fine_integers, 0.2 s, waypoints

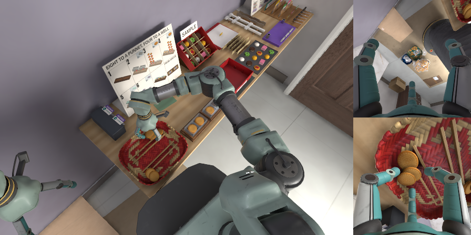R 494 -108 30, -13 -4 -99, -62 78 5, 60, tips 0 -38 146, 33 19 147, -33 19 146. L 378 304 294, 0 0 -100, 0 -100 0, 142, tips 0 82 147, 71 -41 147, -71 -41 147. Base. Camera 109 100 873, 38 -37 -85, -63 -77 5
49407,-10848,3023,9994,-28312,-25,6009,0,-3806,14640,3310,1881,14664,-3284,1914,14632,37842,30374,29360,31413,6,-30,14210,0,8200,14657,7110,-4104,14653,-7109,-4104,14653,0,0,0

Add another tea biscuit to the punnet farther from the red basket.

49387,-10825,2386,9998,-28319,-28,6018,0,-3816,14638,3327,1852,14654,-3289,1929,14626,37846,30381,29355,31425,-2,-10,14210,0,8202,14656,7110,-4104,14652,-7109,-4104,14653,3,-10,2
